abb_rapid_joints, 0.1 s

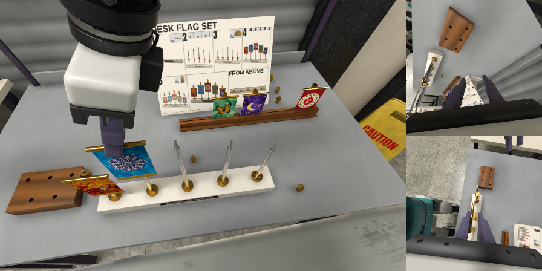R joints 126 13 -99 109 -57 60 2, 319 92 310, 1 34 -94, 100 -3 0, 22. L joints 84 93 -78 97 123 -68 -51, 462 411 263, 42 -53 -74, 78 62 0, 51. Torso joints 353. Base. Head -10 55. Camera 141 -12 551, 56 -10 -82, -17 -99 0
T_ROB_R: MoveAbsJ [125.9,13.2,-98.7,108.8,-57.0,60.1,2.1], vmax, fine, tool0;
T_ROB_R: g_MoveTo 21.9;
T_ROB_L: MoveAbsJ [84.2,92.6,-77.7,97.3,123.0,-68.2,-51.2], vmax, fine, tool0;
T_ROB_L: g_MoveTo 50.8;
Set_torso [352.8];
Set_base [0.0,0.0,0.0];
Set_head [-9.9,55.0];

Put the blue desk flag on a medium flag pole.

T_ROB_R: MoveAbsJ [123.8,12.8,-102.7,110.0,-60.3,55.8,1.9], vmax, fine, tool0;
T_ROB_R: g_MoveTo 0.4;
T_ROB_L: MoveAbsJ [84.1,92.7,-77.7,97.3,123.0,-68.1,-51.3], vmax, fine, tool0;
Set_base [-0.1,0.0,0.0];
